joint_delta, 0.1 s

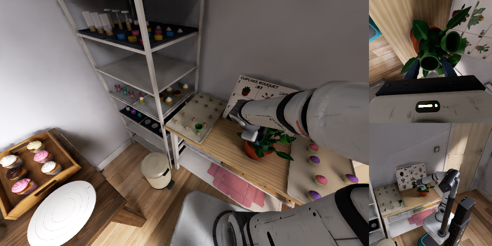R joints -19 -5 137 -53 52 162, 425 -24 192, 34 -55 -77, 86 -16 49, 56. Torso joints 391. Base. Camera -2 177 641, 64 23 -74, 34 -94 0

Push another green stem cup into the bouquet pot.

R501501500499499500508
